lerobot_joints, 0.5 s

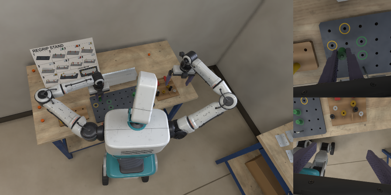R joints -16 132 40 105 -47 94 -143, 372 -292 294, 0 0 -100, 0 -100 0, 128. L joints 98 55 -93 124 96 -91 85, 368 213 85, 0 1 -100, 28 -96 -1, 20. Torso joints 356. Base. Camera -295 123 1328, 47 -17 -87, -8 -99 15
{"right_j1.pos": -16.2, "right_j2.pos": 132.3, "right_j3.pos": 40.1, "right_j4.pos": 104.7, "right_j5.pos": -46.6, "right_j6.pos": 94.1, "right_j7.pos": -142.5, "right_grip.pos": 100, "left_j1.pos": 98.3, "left_j2.pos": 55.1, "left_j3.pos": -93.1, "left_j4.pos": 124.0, "left_j5.pos": 96.0, "left_j6.pos": -90.9, "left_j7.pos": 85.4, "left_grip.pos": 16, "t1.pos": 356.0, "forward.pos": 0.0, "left.pos": 0.0, "turn_left.pos": 0.0}

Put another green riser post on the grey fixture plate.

{"right_j1.pos": -16.3, "right_j2.pos": 132.2, "right_j3.pos": 40.0, "right_j4.pos": 104.9, "right_j5.pos": -46.7, "right_j6.pos": 93.9, "right_j7.pos": -142.5, "right_grip.pos": 100, "left_j1.pos": 95.4, "left_j2.pos": 42.3, "left_j3.pos": -95.0, "left_j4.pos": 117.7, "left_j5.pos": 92.8, "left_j6.pos": -87.1, "left_j7.pos": 91.6, "left_grip.pos": 0, "t1.pos": 356.8, "forward.pos": 0.0, "left.pos": 0.0, "turn_left.pos": 0.0}
